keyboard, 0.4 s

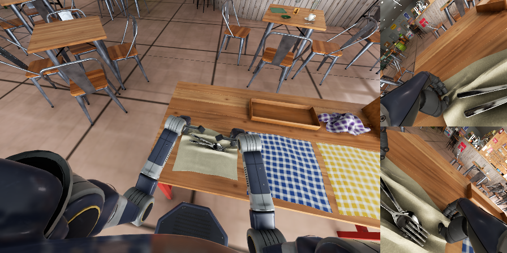R 217 648 357, 0 100 1, 20 -2 98, 10, tips 17 41 120, 21 62 123, 4 68 124, -12 67 121, -27 69 109. L -20 648 434, 0 100 2, -20 2 -98, 10, tips 17 -41 120, 21 -63 123, 4 -68 124, -12 -67 122, -28 -69 109. Base. Head 12 54. Camera 661, 0 81 58, 100 0 0

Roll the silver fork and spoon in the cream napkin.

R> a1 s5 x10 thumb 0 2 1 index 0 -4 0 middle 0 -5 0 ring 0 -5 0 little 0 -5 0 L> a1 r1 s6 x3 thumb -4 20 10 index 1 -5 4 middle 0 2 2 ring 0 6 0 little 1 5 0
